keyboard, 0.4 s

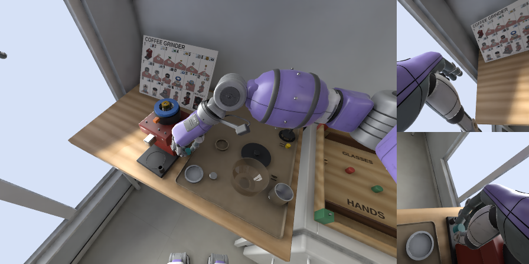R -30 406 258, -5 99 13, -93 0 -36, 11, tips 15 34 124, 24 61 125, 7 59 125, -10 42 56. L -441 162 289, 0 100 9, -3 9 -100, 96, tips 15 12 123, 21 -106 124, 4 -106 125, -13 -107 122. Base. Head 1 51. Camera 580, 0 78 63, 100 0 0

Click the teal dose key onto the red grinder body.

R> a59 r46 w45 q1 x11 thumb 0 2 0 index 0 -1 0 middle 0 -1 0
